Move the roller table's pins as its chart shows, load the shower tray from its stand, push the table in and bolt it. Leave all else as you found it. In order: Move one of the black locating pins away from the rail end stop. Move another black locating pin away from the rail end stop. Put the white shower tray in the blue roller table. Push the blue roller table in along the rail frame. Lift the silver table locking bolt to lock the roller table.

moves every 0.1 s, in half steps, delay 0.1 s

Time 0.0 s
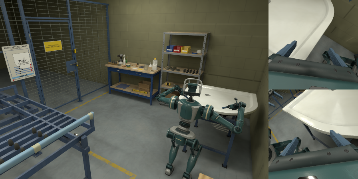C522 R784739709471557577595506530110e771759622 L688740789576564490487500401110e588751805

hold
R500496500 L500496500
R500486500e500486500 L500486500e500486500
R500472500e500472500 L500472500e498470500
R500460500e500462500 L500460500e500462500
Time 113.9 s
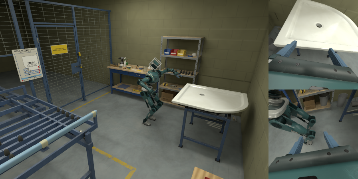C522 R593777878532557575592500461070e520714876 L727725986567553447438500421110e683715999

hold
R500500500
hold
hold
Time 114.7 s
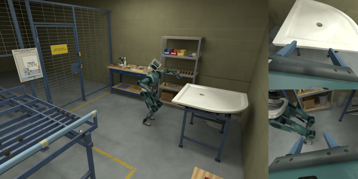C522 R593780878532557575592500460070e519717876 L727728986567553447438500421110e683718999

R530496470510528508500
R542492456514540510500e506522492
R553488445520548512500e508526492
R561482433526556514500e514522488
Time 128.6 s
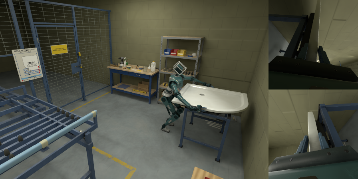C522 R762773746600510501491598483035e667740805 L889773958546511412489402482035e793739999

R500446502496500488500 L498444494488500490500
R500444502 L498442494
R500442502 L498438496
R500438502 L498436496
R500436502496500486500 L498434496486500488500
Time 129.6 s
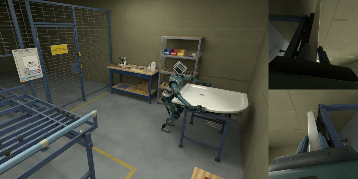C522 R762773746599510501490598482036e666739805 L889773957546512412490402482035e792738999

R502424502 L498422496
R502422500 L498420496
R502420500 L500418496
R500420502498502482500 L500416496
R500420502 L498412498
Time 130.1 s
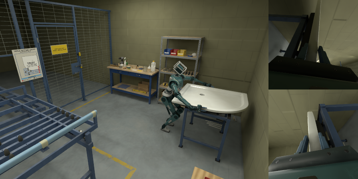C522 R762772746599511501490598481036e666739805 L889773957546512412489402481035e792738999

R500418502
R500418502 L498410498
R500418502 L498410498
R500404502 L498410498
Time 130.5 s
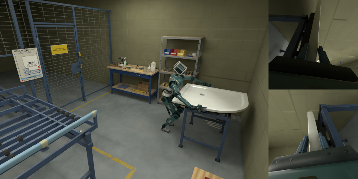C522 R762771746599510501490598481036e665738804 L889773957546512412489402481035e792738999

R500404502
R498408502 L498410498
R498418504 L498410498
L498412498
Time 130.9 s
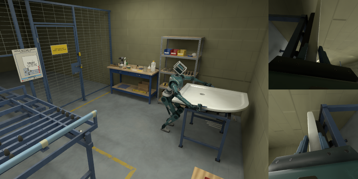C522 R762768746599511501489598481036e664736804 L889771957545512412489402482036e792737999

R500418504 L496412500
R500416504 L496412500
R500416504 L498410500
R498416504 L498410498
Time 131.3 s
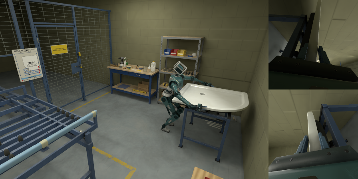C522 R762767746599511501490598481036e664736804 L889770957546511412489402482036e792737999

R498416504 L498410498
hold
R500418504 L496410500
hold
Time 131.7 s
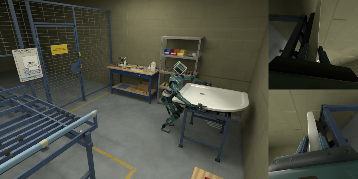C522 R762766746599511501489598481036e663736804 L889770957545512412489402481036e792736999

R500420504
hold
hold
hold
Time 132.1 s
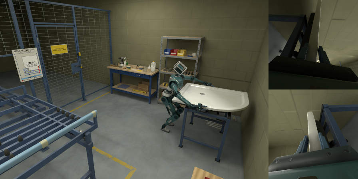C522 R762766746599510501490598481036e664736804 L889769957546511412489402482036e792736999

B499498502
B497494505
B496491508
B496489509
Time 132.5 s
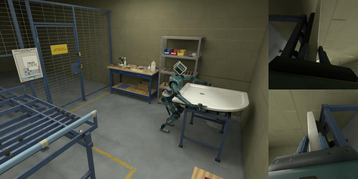C522 R763766746599511501490598481036e664736803 L889769957546512412489402481036e791736999

B495487511
B494484514
B493481517
B493478519
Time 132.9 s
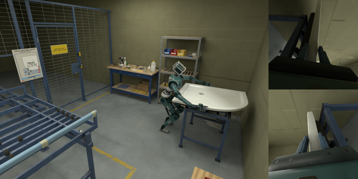C522 R764766745599511505490598480036e663736799 L882769961549512414490402481036e783736999

B492476520
B491474522
B490472524
B489470526
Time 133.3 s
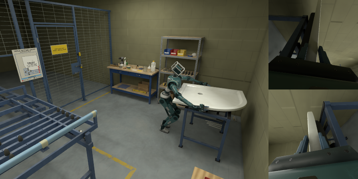C522 R767766743599510510492598480036e664736791 L874769965554511416491402481036e770736999

B489469527
B488467528
B488465530
B488464531
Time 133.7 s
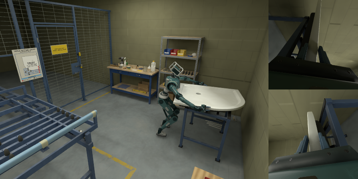C522 R772766741598511519493598479036e665736780 L858769972561512422493402480036e752736999

B487463532
B487462533
B486461533
L498414498 B486460533
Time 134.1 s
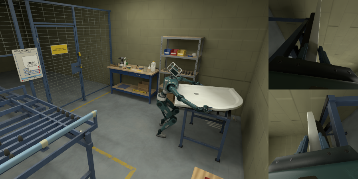C522 R778766739595510529496598478036e667736768 L841769977568511428494402479036e731737999

B486460534
B487460535
B487460534
B486460534
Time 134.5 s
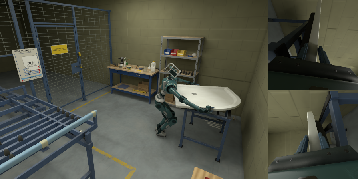C522 R784766738592511538497598478036e671736754 L822769981575512435497402478036e710736999

B486461534
B487462533
B487463532
B487463531
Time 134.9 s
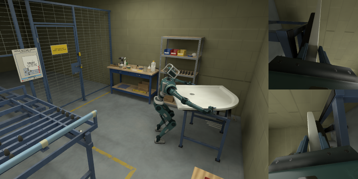C522 R790766737588510547500598478036e676736742 L805769983581511443498402478036e689737989

B488464530
B488466529
B489468528
B489470526
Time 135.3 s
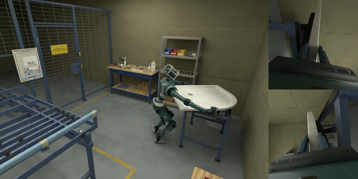C522 R795766737583511555501598478036e681736731 L787769983586512450501402478036e672736978

B490472525
B491474523
B492475521
B492478518
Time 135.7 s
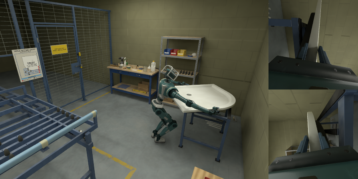C522 R801766738578510562504598479036e687736723 L771769982590511458502402478036e659737969

B493481516
B494483515
B495485513
B495488510
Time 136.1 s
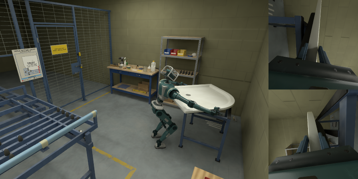C522 R803766737575511565504598479036e691736717 L763769980592512462504402479036e650736961

B496491507
B498494505
B499497503
hold
